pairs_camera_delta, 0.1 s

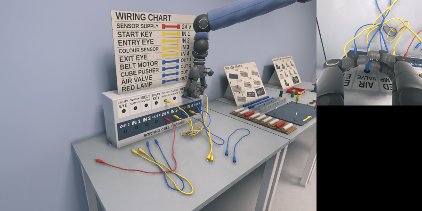R 202 -47 1012, -1 92 39, -77 24 -59, 0, tips 0 -13 158, 15 5 160, -15 11 160. Base. Camera 493, -1 -93 -36

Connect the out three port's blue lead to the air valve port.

position x=-2 y=-3 z=+1 rotation rx=-0.1 ry=-0.3 rz=-0.6 thumb thumb_x=+0 thumb_y=+5 thumb_z=-2 index index_x=+0 index_y=-4 index_z=-2 middle middle_x=+0 middle_y=-4 middle_z=-2 | base forward=+0 left=+0 turn_left=+0.0
